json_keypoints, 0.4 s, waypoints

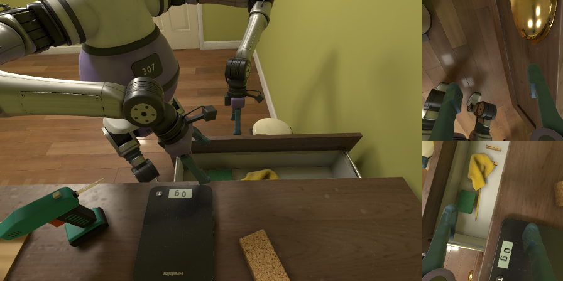R 590 -130 295, 32 32 -89, 71 -71 0, 100. L 487 134 146, 21 -22 -95, 67 -67 30, 100. Camera 805 -308 710, -46 44 -77, 71 70 -3
{"right": {"points": [551.4, -168.2, 401.9, 547.8, -87.1, 295.0, 632.6, -172.1, 295.1]}, "left": {"points": [461.0, 159.4, 260.1, 527.0, 93.2, 163.9, 446.0, 174.0, 127.6]}}

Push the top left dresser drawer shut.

{"right": {"points": [552.0, -168.5, 402.5, 548.8, -87.4, 295.7, 633.5, -172.4, 296.0]}, "left": {"points": [461.1, 158.4, 243.0, 527.7, 92.2, 147.1, 446.9, 172.9, 110.4]}}
